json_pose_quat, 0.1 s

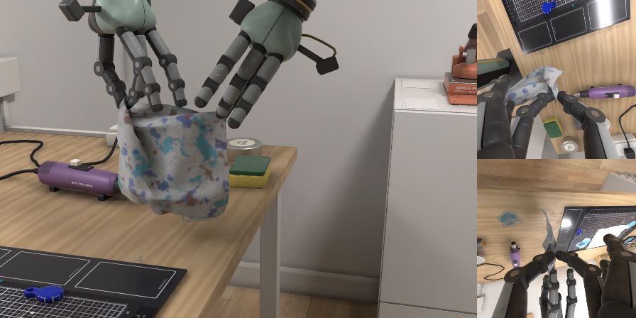R 281 282 198, 13 55 -83, -82 53 22, 0, tips 0 -12 144, 23 80 144, 0 6 145, -23 80 144. L 387 378 205, -9 1 -100, 91 40 -7, 0, tips 0 10 145, 23 -77 145, 0 -5 148, -23 -78 145. Camera -371 639 366, 82 -48 -31, -50 -86 -1
{"right": {"position": [0.281, 0.282, 0.198], "rotation": [0.189, -0.429, 0.854, 0.226], "gripper": 0.000, "thumb": [0.000, -0.012, 0.144], "index": [0.023, 0.080, 0.144], "middle": [0.000, 0.006, 0.145], "ring": [-0.023, 0.080, 0.144]}, "left": {"position": [0.387, 0.378, 0.205], "rotation": [0.040, -0.548, -0.836, 0.018], "gripper": 0.000, "thumb": [0.000, 0.010, 0.145], "index": [0.023, -0.077, 0.145], "middle": [0.000, -0.005, 0.148], "ring": [-0.023, -0.078, 0.145]}}

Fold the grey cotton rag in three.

{"right": {"position": [0.270, 0.293, 0.196], "rotation": [0.186, -0.433, 0.848, 0.242], "thumb": [0.000, -0.008, 0.143], "middle": [0.000, 0.001, 0.143]}, "left": {"position": [0.377, 0.388, 0.204], "rotation": [0.048, -0.484, -0.874, 0.013], "thumb": [0.000, -0.015, 0.132], "middle": [0.000, 0.031, 0.123]}}
